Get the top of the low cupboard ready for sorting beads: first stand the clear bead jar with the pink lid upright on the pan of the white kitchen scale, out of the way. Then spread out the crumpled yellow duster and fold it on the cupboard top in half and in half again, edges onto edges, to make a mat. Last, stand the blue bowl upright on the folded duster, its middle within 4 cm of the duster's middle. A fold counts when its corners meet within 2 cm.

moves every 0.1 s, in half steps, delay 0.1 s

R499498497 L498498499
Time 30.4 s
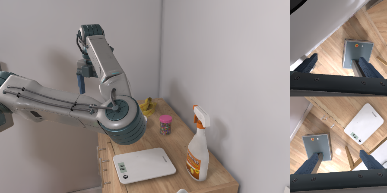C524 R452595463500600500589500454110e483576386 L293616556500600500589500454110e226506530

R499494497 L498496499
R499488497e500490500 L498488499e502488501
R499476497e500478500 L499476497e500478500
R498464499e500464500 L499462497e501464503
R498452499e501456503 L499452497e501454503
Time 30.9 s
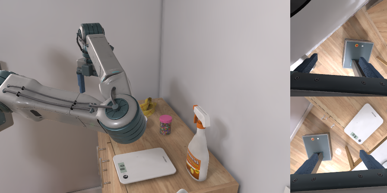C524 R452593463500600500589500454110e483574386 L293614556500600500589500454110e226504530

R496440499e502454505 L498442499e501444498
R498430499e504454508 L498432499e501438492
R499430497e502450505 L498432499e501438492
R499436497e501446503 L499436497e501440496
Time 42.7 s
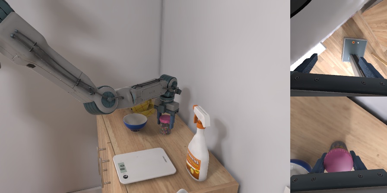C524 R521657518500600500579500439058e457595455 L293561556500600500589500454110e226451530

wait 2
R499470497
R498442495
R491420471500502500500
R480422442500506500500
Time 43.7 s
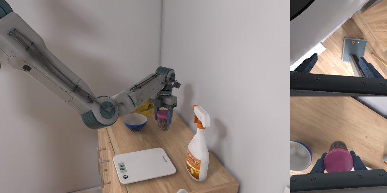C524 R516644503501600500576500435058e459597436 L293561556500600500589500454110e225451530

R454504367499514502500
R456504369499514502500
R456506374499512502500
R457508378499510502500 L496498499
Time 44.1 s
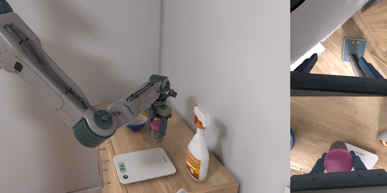C524 R509645481501600500570499429058e461593407 L293561556500600500589500454110e226451530

R460510388
R464514398
R470518417
R476520436
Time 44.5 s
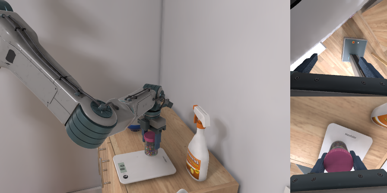C524 R502648462500600500568499427058e464576384 L293561556500600500589500454110e226451530

R486524461
R492524480500502500540
R496518492500500500540
R497508497500500500540
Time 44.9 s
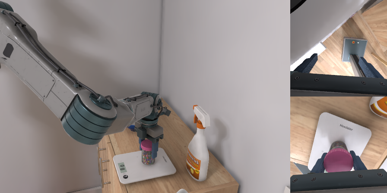C524 R500652456500600500568500426058e465569377 L293561556500600500589500454110e226451530

R499500497500500500540
R498498499500500500521
hold
R498498499
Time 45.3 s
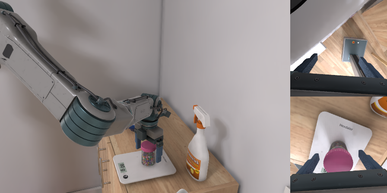C524 R500653456500600500568500426105e464570377 L293561556500600500589500454110e226451530

hold
hold
hold
R511476510
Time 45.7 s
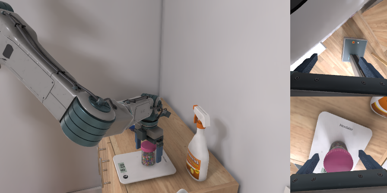C524 R500653456500600500568500427105e464571377 L293561556500600500589500454110e226451530

R527454527
R541430546
R543420564501500498500
R519436588499500496500
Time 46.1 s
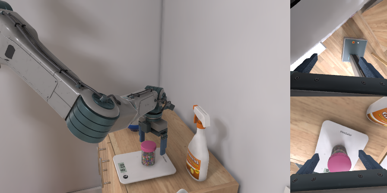C524 R505645461500600500568500427105e466570380 L293561556500600500589500454110e226451530

R489460607497500490491
R461480620496500488500
R447488623495498485472
R439492623493498483500
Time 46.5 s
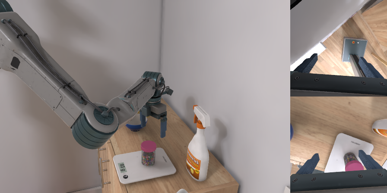C524 R504639479505600498568496427105e463585395 L293561556500600500589500454110e226451530

R434494619494498481460
R433494616492498480477
R433496614492498480477
R433498614492498480500
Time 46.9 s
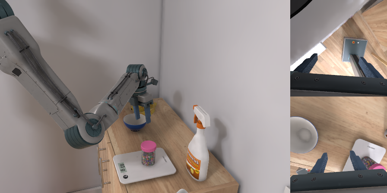C524 R493638500515599494568485428048e450605420 L292561556500600500589500454110e226451530

R433502614494500481500
R433508614494500481500
R433514614494498481500
R435518610493498483500
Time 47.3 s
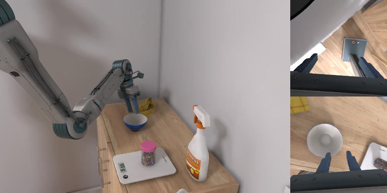C524 R483640520526596490566475429040e431615445 L292561556500600500589500454110e226451530

R438520603495498485500
R448518585496498488500
R462514565497498490500
R478508539
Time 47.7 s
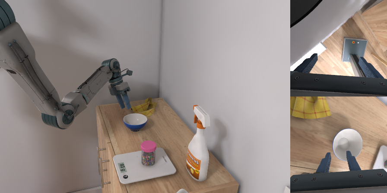C524 R473643537534593487564467431040e415615465 L292561556500600500589500454110e225451530

R489502517501500496500
hold
hold
R501498496
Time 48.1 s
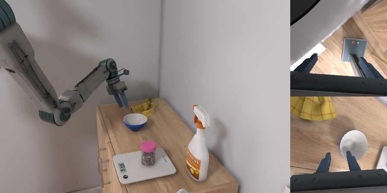C524 R471644541536592487563466431040e410614469 L292561556500600500589500454110e225451530

hold
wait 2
R503498497
hold
hold
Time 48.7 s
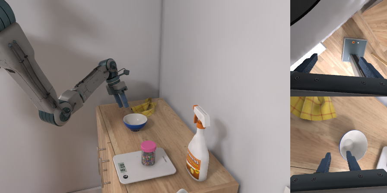C524 R471644541536592487563466431040e410614469 L292561556500600500589500454110e225451530

hold
R509516493
R517534489
R524550485
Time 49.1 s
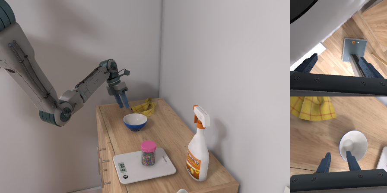C524 R472645540536592487563466431040e411614469 L292561556500600500589500454110e225451530

R529556485500500500497
R526552486
R521546488500500500496
R516538491
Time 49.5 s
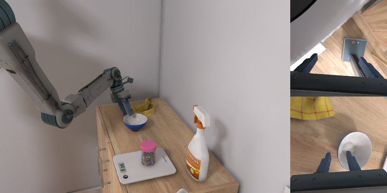C524 R476655538536592487563465431040e414615466 L292561556500600500589500454110e225451530

R513532494
R508520494
R505510498
hold
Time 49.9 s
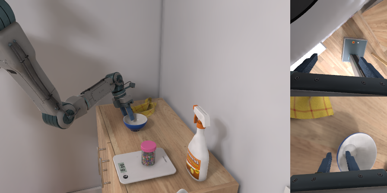C524 R478660537536592487563465431036e415615465 L292561556500600500589500454110e225451530

R501498498502500501464
hold
hold
hold
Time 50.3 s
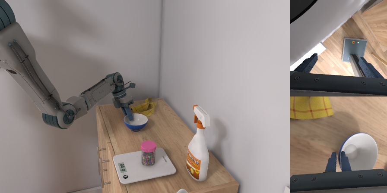C524 R478660537536592487563466431012e415615465 L292561556500600500589500454110e225451530

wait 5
R498500499
hold
hold
R500474500
R506450496
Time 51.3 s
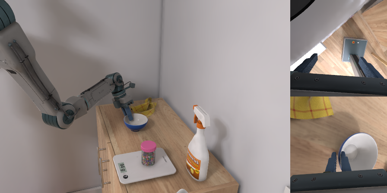C524 R478660537536592487563465431011e415615465 L292561556500600500589500454110e225451530

R533438480500500500500
R558444461
R586464444
R601480437
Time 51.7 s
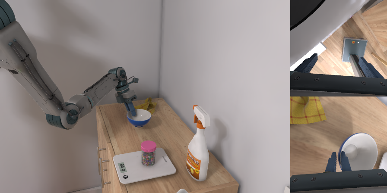C524 R484652534535593487564466431011e419614463 L292561556500600500589500454110e225451530

R610492431
R612496430
R610498429
R608496430
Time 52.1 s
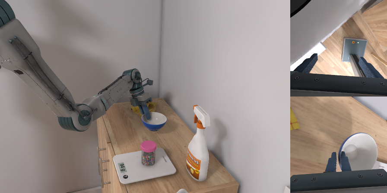C524 R502651522535593487564466431011e433612454 L293561556500600500589500454110e225451530

R608496430
R610494431
R610496431
R605496432
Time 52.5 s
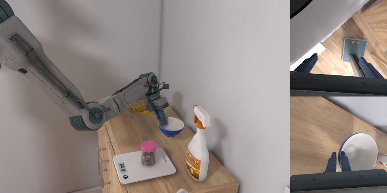C524 R521651511535593487564466431011e446606446 L292561556500600500589500454110e225451530

R592506439
R571518451
R542528471
R517534487
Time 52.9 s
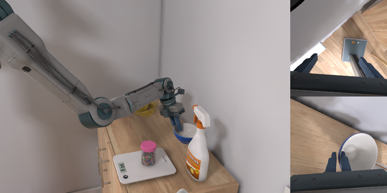C524 R536654501535593487564466431011e455600441 L293561556500600500589500454110e225451530

R504532495499500497500
R499530497499500497524
R496518499
R496508499500500500500
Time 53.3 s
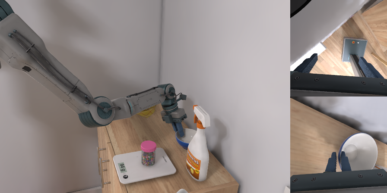C524 R538660500536593487564466431011e455600442 L293561556500600500589500454110e225451530

hold
hold
hold
hold
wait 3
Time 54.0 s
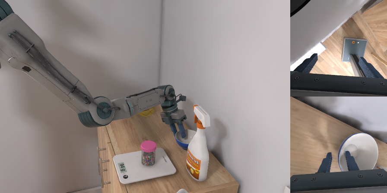C524 R538660500536593487564466431035e455600443 L293561556500600500589500454110e225451530

R499496497
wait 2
R489470502
R478444509
R465424521
R455422537500500500497
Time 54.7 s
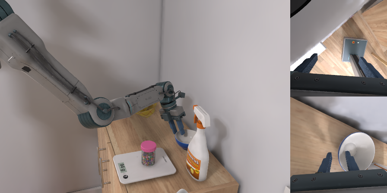C524 R536655501536593487564466431035e455601441 L293561556500600500589500454110e225451530

R444440563
R436464590
R434484608
R433496616501498503493
